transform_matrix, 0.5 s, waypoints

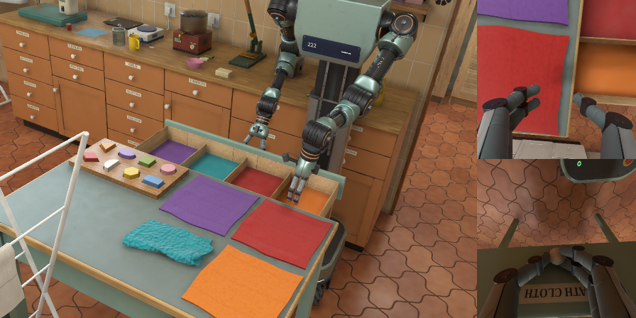R 195 -246 723, 53 -1 -85, 1 100 0, 11, tips 0 -17 144, 12 12 145, -12 12 147. L 619 100 902, 3 -10 -99, -100 -1 -3, 50, tips 0 34 146, 12 -33 147, -12 -33 147. Base. Camera 1914 430 1811, -79 -34 -52, -44 89 9
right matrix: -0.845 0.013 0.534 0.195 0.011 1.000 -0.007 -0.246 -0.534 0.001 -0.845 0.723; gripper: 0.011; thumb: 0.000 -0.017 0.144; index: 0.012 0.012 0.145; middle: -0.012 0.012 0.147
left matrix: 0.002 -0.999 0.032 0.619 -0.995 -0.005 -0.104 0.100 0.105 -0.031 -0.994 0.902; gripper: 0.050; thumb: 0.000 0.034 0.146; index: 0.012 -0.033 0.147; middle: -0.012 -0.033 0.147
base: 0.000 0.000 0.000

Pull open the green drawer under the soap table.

right matrix: -0.849 0.012 0.528 0.187 0.010 1.000 -0.005 -0.245 -0.528 0.001 -0.849 0.721; gripper: 0.000; thumb: 0.000 -0.018 0.144; index: 0.012 0.012 0.144; middle: -0.012 0.011 0.147
left matrix: 0.002 -0.999 0.032 0.618 -0.994 -0.005 -0.105 0.100 0.105 -0.032 -0.994 0.902; gripper: 0.035; thumb: 0.000 0.021 0.143; index: 0.012 -0.023 0.145; middle: -0.012 -0.023 0.145
